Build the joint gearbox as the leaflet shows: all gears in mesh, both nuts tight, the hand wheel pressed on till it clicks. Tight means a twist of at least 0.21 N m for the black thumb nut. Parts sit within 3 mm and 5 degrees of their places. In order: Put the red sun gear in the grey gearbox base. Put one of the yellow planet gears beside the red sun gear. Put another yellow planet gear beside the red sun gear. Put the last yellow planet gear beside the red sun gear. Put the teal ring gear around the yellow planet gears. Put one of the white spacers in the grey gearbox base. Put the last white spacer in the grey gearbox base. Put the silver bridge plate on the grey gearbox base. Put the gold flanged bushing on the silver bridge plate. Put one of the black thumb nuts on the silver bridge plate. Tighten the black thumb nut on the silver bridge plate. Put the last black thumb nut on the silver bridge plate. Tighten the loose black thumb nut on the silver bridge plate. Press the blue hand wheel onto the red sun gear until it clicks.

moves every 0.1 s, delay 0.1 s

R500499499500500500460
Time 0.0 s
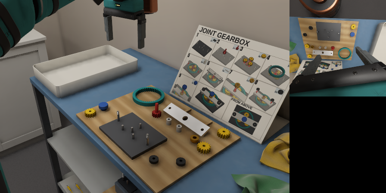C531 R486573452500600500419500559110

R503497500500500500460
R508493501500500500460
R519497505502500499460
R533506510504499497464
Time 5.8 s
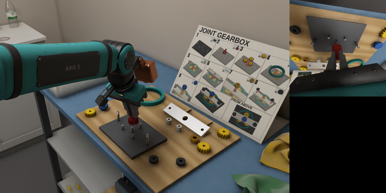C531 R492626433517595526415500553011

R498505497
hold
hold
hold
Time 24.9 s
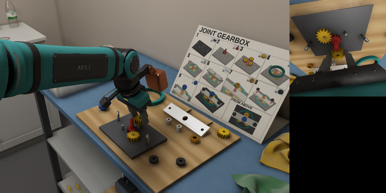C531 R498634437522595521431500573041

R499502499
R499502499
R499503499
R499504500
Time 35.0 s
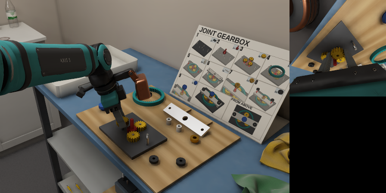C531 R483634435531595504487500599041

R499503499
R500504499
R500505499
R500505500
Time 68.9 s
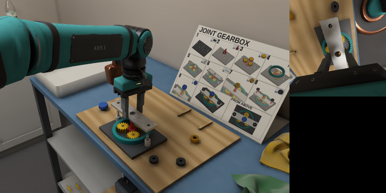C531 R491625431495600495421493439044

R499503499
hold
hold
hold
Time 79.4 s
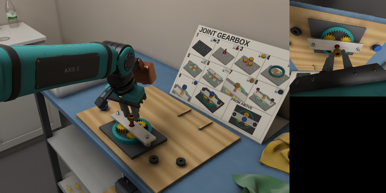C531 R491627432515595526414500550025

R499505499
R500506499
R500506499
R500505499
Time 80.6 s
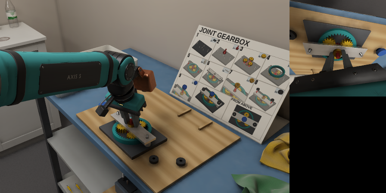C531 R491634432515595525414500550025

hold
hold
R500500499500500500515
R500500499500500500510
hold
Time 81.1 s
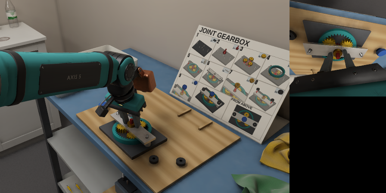C531 R491634432515595526414500550040

hold
R500496500
R500490499
R500483498
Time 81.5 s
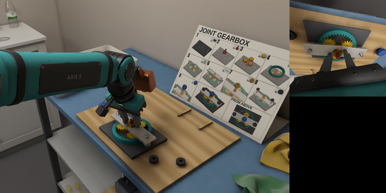C531 R491633432515596525414500550035

R501477494
R507477485498499501500
R515482471494498503500
R522491457491496505500
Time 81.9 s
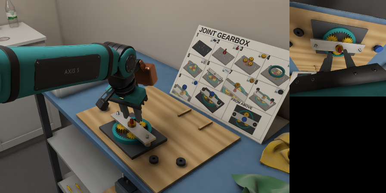C531 R492626429514596524413500550035

R526499449489496506500
R527507447488496506506
R526515448487496506500
R522522455488496505500
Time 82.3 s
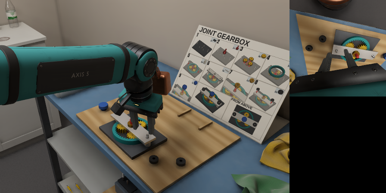C531 R501626412506599513411500546041

R517527466490496504500
R510526479492497503500
R505521489
R502513495
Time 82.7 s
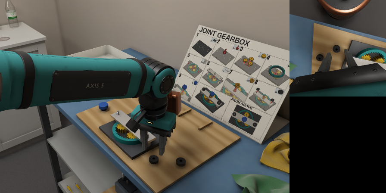C531 R507636401500600502409499542041

hold
hold
hold
R499503500
R499507500
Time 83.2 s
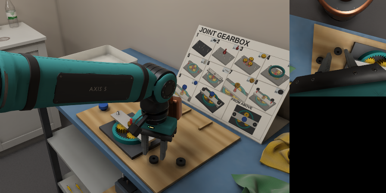C531 R507638400500600500409500541041

R499510500
R499511500500501500500
R499510499
R499508499
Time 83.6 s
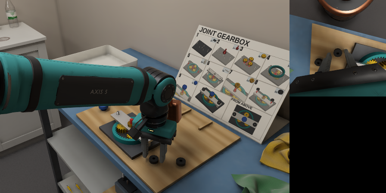C531 R507641400500600500409500542041

R500505499
hold
hold
hold
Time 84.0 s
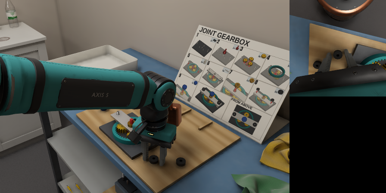C531 R507644400500600500409500542041

R499499500500500500476
hold
hold
hold
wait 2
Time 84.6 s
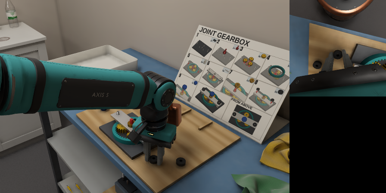C531 R507644400500600500409500542027

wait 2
R499493499500499500500
R499486499500498500500
R499478501500492500500
R499475503500486500500
R498473506500481500500
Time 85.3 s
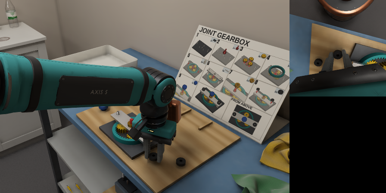C531 R507640400500600500408500539027

R497474509500479500500
R495476514500479500500
R494480517500479500500
R493484521500479500500
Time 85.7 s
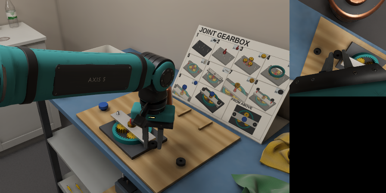C531 R506631403500600500401500515027

R493489522500479500500
R493494521500481501500
R494498518500484501500
R495502514501489500500
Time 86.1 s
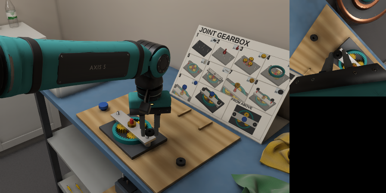C531 R504627411500600499401500490027

R497504510501494500500
R498505505
R499504502500499500500
R499502500
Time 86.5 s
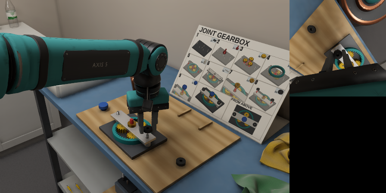C531 R503628415500600500402500480027

hold
hold
hold
R499500499
R499501499
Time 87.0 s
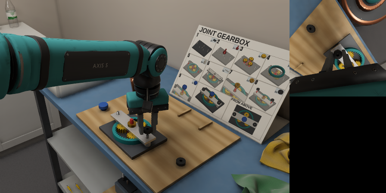C531 R503629416500600500402500479027

R500502499
R500502499
R500503499
R499504500
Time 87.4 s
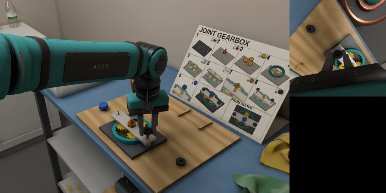C531 R503630415500600500402500479027

R499505500
R499505500
R499504499
R500503499
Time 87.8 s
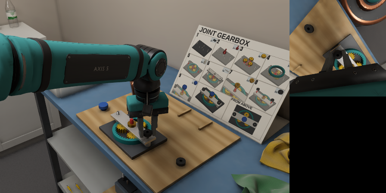C531 R503632416500600500402500479027

R500501499
hold
hold
R500500499500521500500
R500500499500542500500
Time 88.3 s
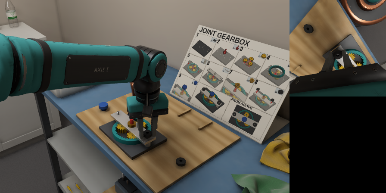C531 R503633416500600500402500480027

R500500499500557500500
R500500499500561499500
R500500499500562499500
R500500499500562499500
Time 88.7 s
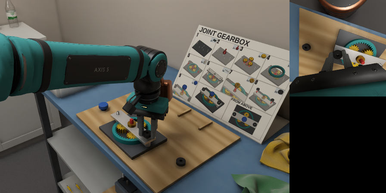C531 R503633416500600500411500546027

R499500499500562500500
R499500499500562500500
R499500499500562499500
R499500499499561499500
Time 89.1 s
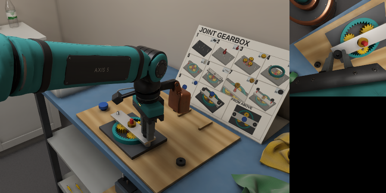C531 R503633416500600500467500594027

R499500499500561500500
R499500499500562500500
R499499499500562500500
R499499500500562500500
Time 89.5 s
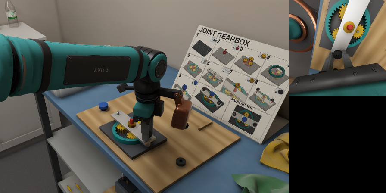C531 R503633415500600500541500591027

R499499500500561500500
R499499500500561500500
R499499500500561500500
R499499500500561500500
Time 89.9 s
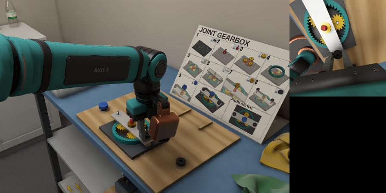C531 R503633415500600500593500537027

R500499500500561500500
R500499500500558500500
R500499500500540500500
R500499500500520500500
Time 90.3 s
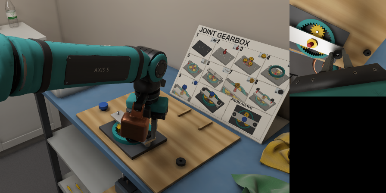C531 R503633415500600500594500466027

hold
hold
hold
R500499499500500500500
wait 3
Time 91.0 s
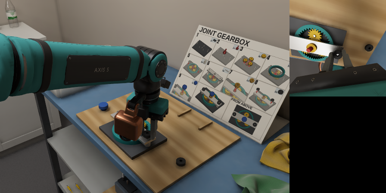C531 R503633415500600500590500456027

R500499499500500500500
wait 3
R500499499500500500515
R500499499500500500508
hold
R499499500500499500500
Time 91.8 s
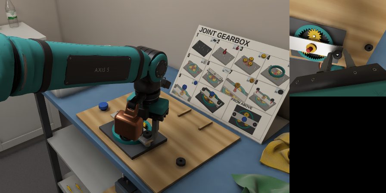C531 R503633415500600499590500455035

R499500500
R499500500500485500500
R499500500500463500500
R499499500501444500500
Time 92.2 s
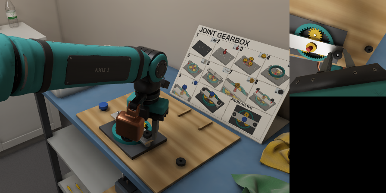C531 R503633415500600499594500465035

R500499500501436500500
R500499499500434500500
R500499499500434500500
R499499499500434500500
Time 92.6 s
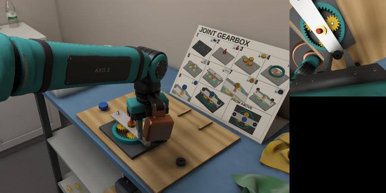C531 R503633416500600500591501541035

R499499499500434500500
R499499499500434500500
R499499499500434500500
R500499499501434501500
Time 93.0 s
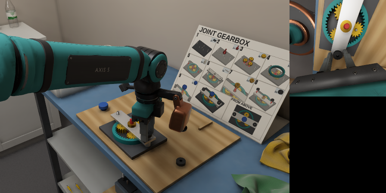C531 R503633416500600499532501595035

R500499499501434501500
R500499500501434500500
R499499500501434500500
R499499499501434500500
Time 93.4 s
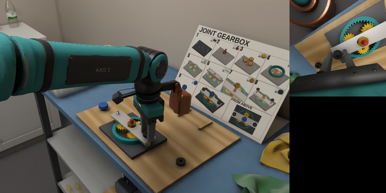C531 R503633416500600499452500588035

R499499499500434500500
R500499499500434500500
R500499499500434500500
R500499499500434501500
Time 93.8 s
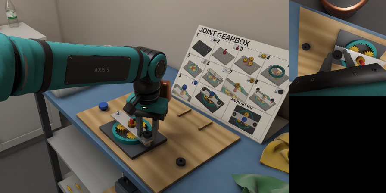C531 R503633416500600499403500525035

R499499499500434501500
R499499500500434501500
R500499500501434501500
R500499500500434501500
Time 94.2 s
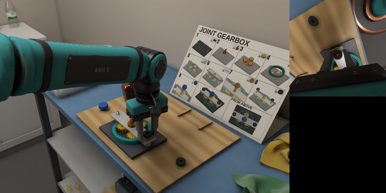C531 R502633416500600499416500446035

R500499499500434501500
R499499499500434500500
R499499499500434500500
R499499499500434500500
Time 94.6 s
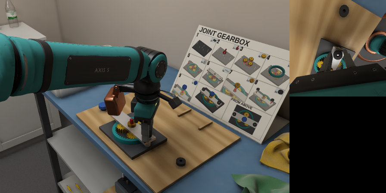C531 R503633416500600500482500402035

R500499500500434501500
R500499500500449501500
R500499500500471500500
hold
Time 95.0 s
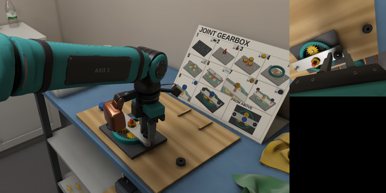C531 R503633416500600500552500415035

R499499499500498500500
hold
hold
R500499499500500500487
hold
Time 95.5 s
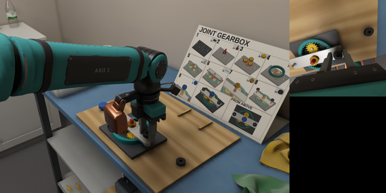C531 R503633416500600500556500417035

hold
R499499500500500500492
hold
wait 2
R499499500500515500500
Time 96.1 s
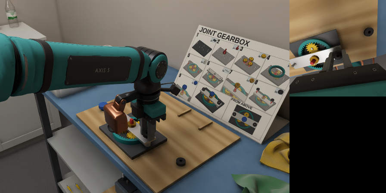C531 R503633416499600500556500417026

R499499499500537499500
R499499499500555499500
R499499500500564500500
R499499500500566500500
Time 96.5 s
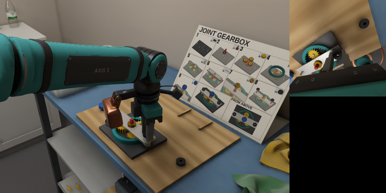C531 R503633416500600500524500403026

R499499500500566500500
R499498500500566500500
R499498500500566500500
R499498500500567500500
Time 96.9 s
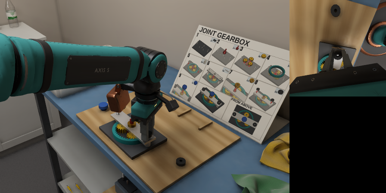C531 R503633415500600499445499416026

R499498500500567500500
R499498500500566500500
R499498500500566500500
R499498500500566499500
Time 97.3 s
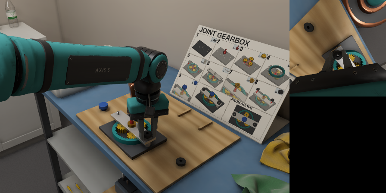C531 R503633415499600499401499484026

R500498500500567499500
R500498500500567499500
R500498500500566499500
R500498500500566499500
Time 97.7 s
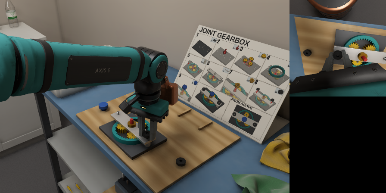C531 R503634415499600500421499561026

R500498500499566499504
R500498500499567500500
R500498500499567500500
R500498500500566500500
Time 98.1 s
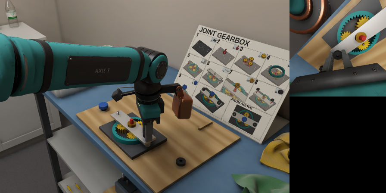C531 R503634415499600500491500600026

R500498500499566499500
R500498500499566499500
R500498500499567500500
R500498500500567500500
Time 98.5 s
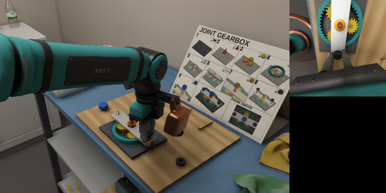C531 R503634416500600500567500574026

R500498500500566500500
R500498500500566500500
R500498500500566500500
R500498500500552500500
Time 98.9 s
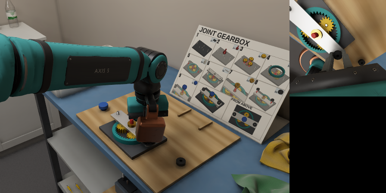C531 R503634416500600500600500502026

R500498500500530500500
hold
hold
hold
